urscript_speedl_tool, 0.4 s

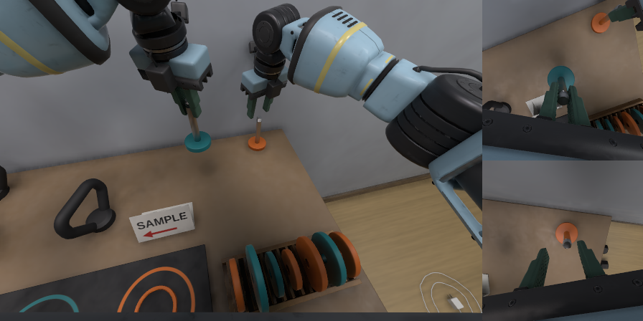R 50 324 460, -9 99 14, 83 -1 56, 46. L -102 228 327, 6 98 16, 94 0 -35, 15. Base. Head 0 50. Camera 1252, 0 77 64, 100 0 0

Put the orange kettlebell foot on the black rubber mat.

speedl(in_tool([0.000, 0.015, 0.051, 0.01, 0.00, 0.00]), a=5) # right
rq_move(149) # right
speedl(in_tool([0.000, 0.000, 0.000, 0.00, 0.00, 0.00]), a=5) # left
rq_move(255) # left
set_base([0.000, 0.000, 0.000])
set_head([0.00, 0.00])
